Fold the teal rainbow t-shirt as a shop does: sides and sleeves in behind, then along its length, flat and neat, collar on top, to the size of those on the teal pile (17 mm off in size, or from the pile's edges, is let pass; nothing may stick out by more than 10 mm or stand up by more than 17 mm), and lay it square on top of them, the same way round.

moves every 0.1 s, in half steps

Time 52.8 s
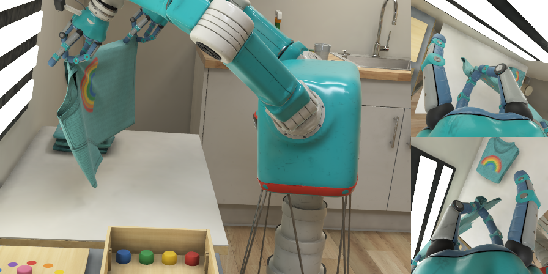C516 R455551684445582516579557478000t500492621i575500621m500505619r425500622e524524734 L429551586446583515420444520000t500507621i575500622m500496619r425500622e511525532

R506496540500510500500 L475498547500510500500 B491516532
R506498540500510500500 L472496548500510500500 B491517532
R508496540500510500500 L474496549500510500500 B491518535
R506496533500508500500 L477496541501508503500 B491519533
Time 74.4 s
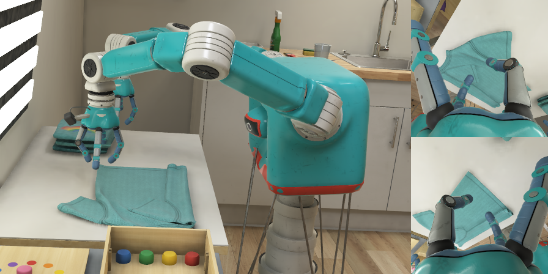C516 R446611671501600500600499507035t500476623i596500608m500524623r404500609e483556733 L447609584501600500400501492034t500524623i596500609m500476623r404500609e505538545

R477544493t500504498i499500501m500494498r501500501 L451542516t500497499i499500500m500505499r500500501
R479546493t500499500i499500500m500501500r500500499 L453544515t500501501i500500499m500499501r499500500
R480548496t500503499m500496499r501500501e495520484 L458546514t500500501
R485546495t500500501i502500498m500501501r499500499e496518486 L465546512t500501500m500499500
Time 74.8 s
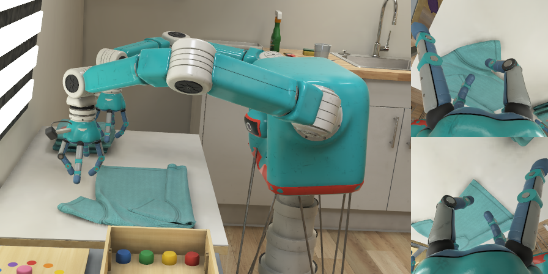C516 R440622670501600500600499507029t500478622i593500611m500521622r406500610e482562729 L436620587501600500400501492031t500523623i593500612m500478623r404500609e497547554

R489544496t500502499i503500498m500496499e495526488 L469546511t500499500
R490544497t500498501m500502501r498500498 L472548510m500502500
R492540498t500499501i503500497r497500497 L476546509m500501500
R496538499m500502501 L483544507
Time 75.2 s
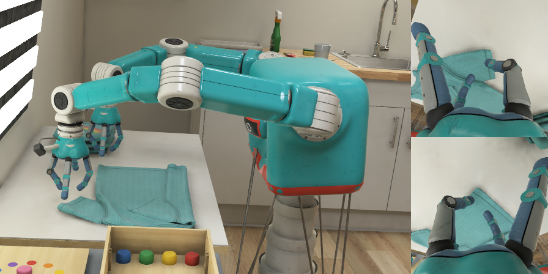C516 R438633669501600500600499507029t500478623i595500609m500521623r406500610e481567727 L429631590501600500400501492030t500522623i592500612m500479623r404500608e493558561

R499532497i501500499 L486538506i502500498
R498526499 L488530505
R500514500 L495516503i502500498
L500502500i502500498
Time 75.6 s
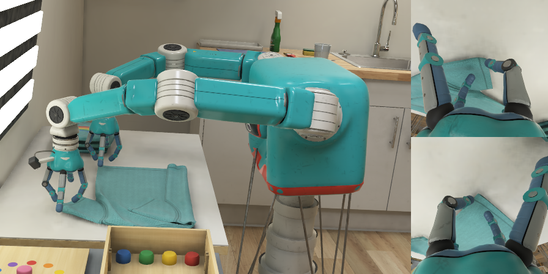C516 R437639669501600500600499507030t500478623i596500608m500521623r406500610e481571725 L427638591501600500400501492029t500522623i591500613m500479623r404500608e492564565

hold
hold
hold
hold
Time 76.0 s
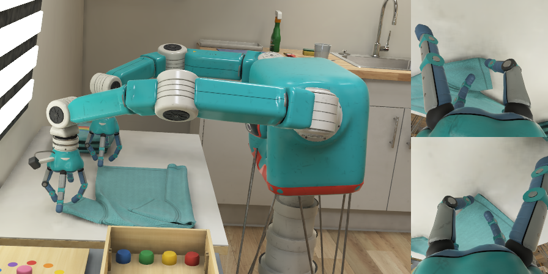C516 R437639669500600500600500507030t500478623i596500608m500521623r406500610e481571725 L427638590500600500400500492029t500522623i590500614m500479623r404500608e492564565

hold
R501496498 L500496500
hold
hold
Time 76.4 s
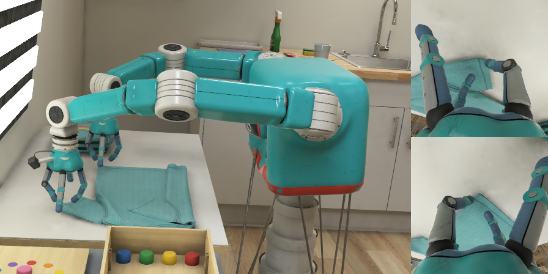C516 R437639669500600500600500507030t500478623i596500608m500521623r406500610e481571725 L426638590500600500400500492029t500522623i590500614m500479623r404500608e492565565

L503498499
hold
R502498501 L503500499
R502502501 L502502501
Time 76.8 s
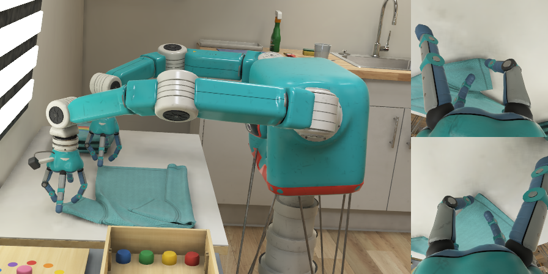C516 R437639669500600500600500507030t500478623i596500608m500521623r406500610e481571725 L427638590500600500400500492029t500522623i590500614m500479623r404500608e492565565

R504506499 L502506501
R504510499 L502508501
R504512499 L503510499
R504512499 L503510499
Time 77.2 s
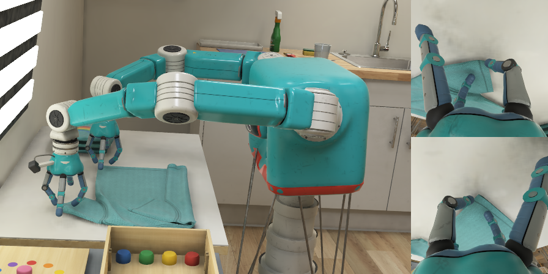C516 R438641669500600500600500507030t500478623i596500608m500521623r406500610e481573725 L427641590500600500400500492029t500522623i590500614m500479623r404500608e491566565

R503510499 L502510501
R503510499 L502510501
R503508499 L503510499
R504508499 L503508499
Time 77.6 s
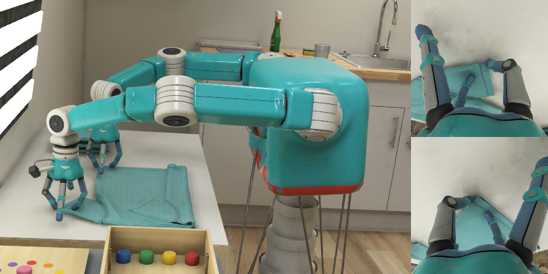C516 R438644668500600500600500507030t500478623i596500608m500521623r406500610e481574725 L427643590500600500400500492029t500522623i590500614m500479622r404500608e491568565

hold
L501504498m500499501
R500500500
Lm500498502
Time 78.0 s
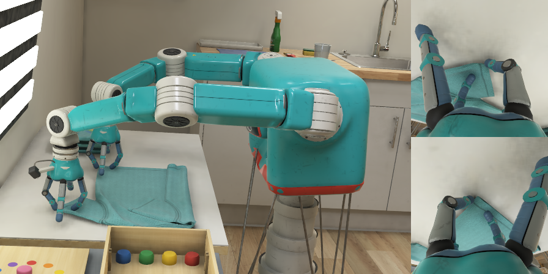C516 R439645668500600500600500507029t500478623i596500608m500521623r406500610e481575725 L427643590500600500400500492028t500521623i590500614m500480622r404500608e491568566

Rm500501501
hold
hold
R500502500m500502501 Lm500497502
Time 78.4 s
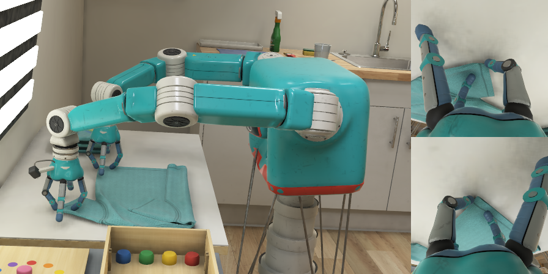C516 R439645668500600500600500507029t500478623i596500608m500521623r406500610e481575725 L427643590500600500400500492028t500521623i590500614m500480622r404500608e491568566

R500504500
hold
Rt500503500m500498501r498500498 Lt500497500i506500494m500500502
Rt500508497i498500502m500490496r499500499 Lt500493497i505500495m500509497r502500502
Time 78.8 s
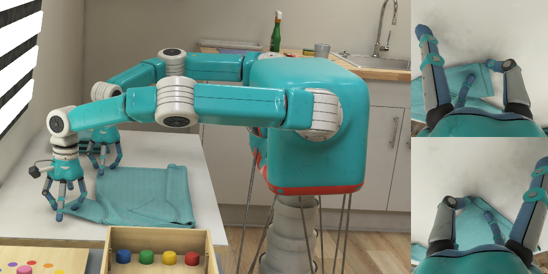C516 R438645668501600500600499507029t500479623i596500608m500521623r406500610e481575725 L427643590500600500400500492027t500521623i590500614m500480623r404500608e491568566

R501504498t500516492i495500504m500479489r501500501 L503506499t500485493i503500498m500520490r505500504
Rt500518490i495500504m500476486r504500503 Lt500483491i499500501m500523486
Rt500510495i495500504m500486493r506500504 Lt500491496i496500503m500513494r505500504
Rt500502500i495500504m500497500r506500504 Lt500498500i495500504m500502500r505500504
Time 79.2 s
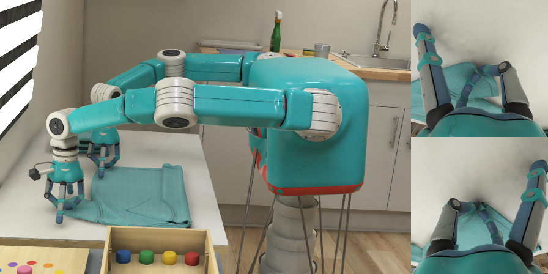C516 R438646668501600500600499507000t500492617i592500612m500505616r409500613e481575724 L427645590501600500400501492001t500509618i591500613m500495616r408500612e491569565

Rt500499502i495500504m500501502r506500504 Lt500501502i495500503m500499502r505500504
Rt500501501i494500504m500499501r506500504 Lt500499501i497500502m500500501r506500504
Ri494500504m500499501r506500503 Li497500502m500500502r506500504
Rt500503500i494500503m500497500r506500503 Lt500498500i496500502m500502500r505500503
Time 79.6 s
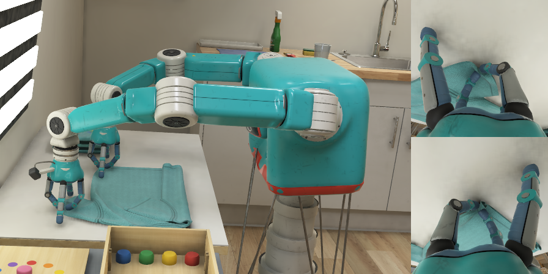C516 R438646668500600500600500507002t500490620i585500617m500506618r417500618e481575724 L427644590500600500400500492002t500509620i585500617m500493618r415500617e491568565

Rt500504499i495500503m500496499r505500503 Lt500496499i497500502m500505499r505500503
Rt500507497m500493497 Lt500494497m500508496
Rt500515491i498500501m500481487r501500500 Lt500486491i499500500m500519486r501500501
Rt500523482m500472474r501500500 Lt500477483i500500499m500529474r501500500
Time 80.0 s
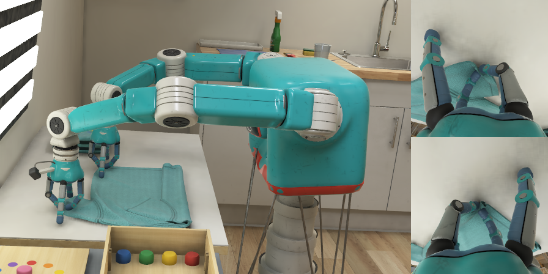C516 R438645668500600500600500507000t500492621i580500620m500505619r421500620e481575724 L427644590500600500400500492000t500508620i582500619m500494619r419500620e491568565

Rt500523482i498500501m500471473r502500501 Lt500477482i499500500m500529473
Ri497500501r503500501 Li496500502r501500500
Li494500503r503500501
Ri497500501 Lr504500502
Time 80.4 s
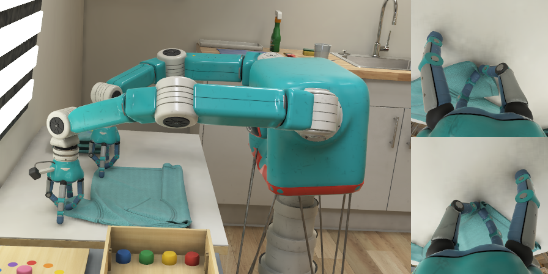C516 R438645668500600500600500507000t500492620i577500621m500505619r423500621e481575724 L427644590500600500400500492000t500507620i578500621m500494619r421500620e491568565

Rr502500501
hold
Lr502500501
hold
R502498501501500503500 L504492499499502502500
R504494501501500504500 L506482500
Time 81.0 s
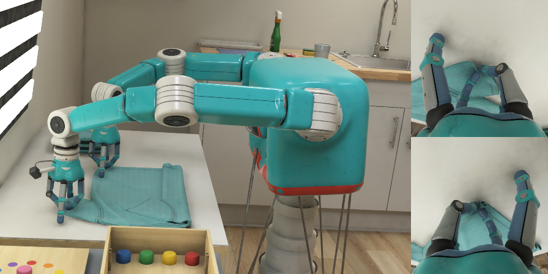C516 R438645668499600500600501507000t500492620i576500621m500505619r424500621e481575725 L427643590499600500400499493000t500508620i576500621m500494619r424500622e491567565

R506490502 L510476501499500502500
R506488502499500504500 L512472502501500504500
R506488500498500506500 L512470502
R506486500500500506500 L515470500499500502500
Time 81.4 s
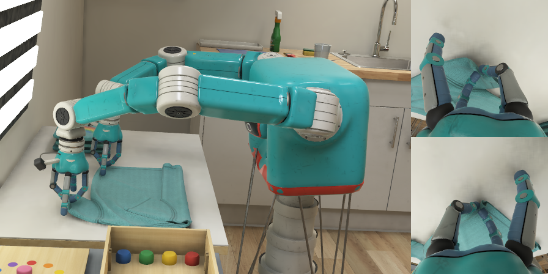C516 R439643668496600499600504507000t500492621i576500621m500504619r424500622e481573727 L429638590497600500400497493000t500508620i576500621m500494619r424500622e493562561

R506486500501500504500e501492504 L516468501499500504500e508462488
R508484500501500504500e502482507 L516466501
R510484501500500506500 L518466503501500504500
R510486501498500506500 L520466502501500504500
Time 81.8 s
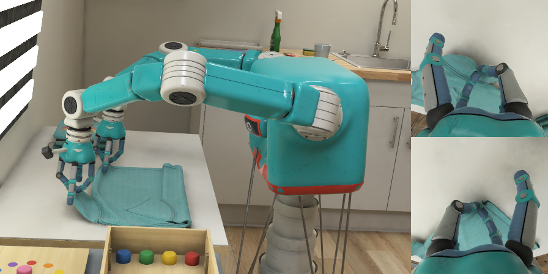C516 R441641668492600500599508507000t500492621i576500621m500504619r425500622e481570729 L433631591494600500400494493000t500508620i576500621m500494619r424500622e495553557

R510486501498500506500 L522464503501500504500
R510482501500500508500 L524464503501500504500
R512482502500500508500 L527464502499500504500
R512484502500500506500 L529464503499500504500
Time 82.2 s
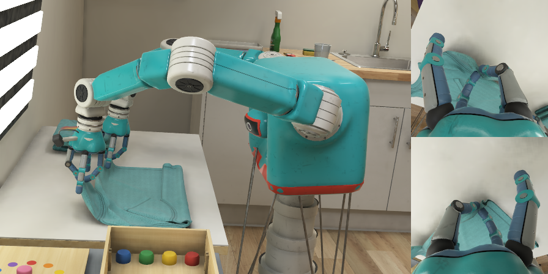C516 R443638668487599499599513507000t500492621i576500621m500504619r425500622e482568732 L437625591491600499401491493000t500508620i576500621m500494619r424500622e498546553

R512486502500500506500 L529466503501500504500
R513486500500500508500 L531468501501500504500
R515486500500500508500 L533468502498500506500
R516486503500500508500 L534470504498500506500
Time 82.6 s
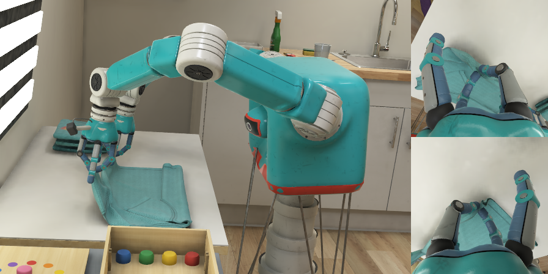C516 R445635669481598499598519507000t500492621i576500621m500504618r425500622e483566734 L445617591486599499401486493000t500508620i576500621m500494619r424500622e503538549

R514488502500500508500 L536472505501500504500
R515488500500500508500 L537476503501500504500
R516488503500500508500 L539480504500500506500
R518490503500500508500 L541482504500500506500
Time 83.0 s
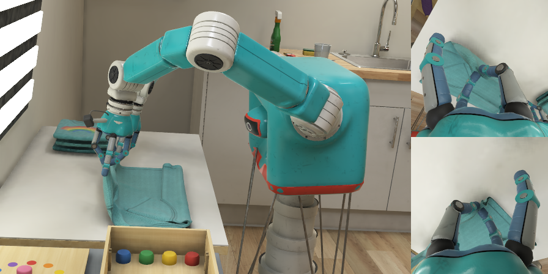C516 R448633669475597498597525507000t500492621i576500621m500504618r425500622e483564737 L452613592483599499402483493000t500508620i576500621m500494619r424500622e508532545

R516494501500500508500 L539484504499500504500
R516494501500500508500 L541488504499500504500
R516496503500500508500 L541494504500500506500e521476494
R518496502500500508500 L541496504500500506500
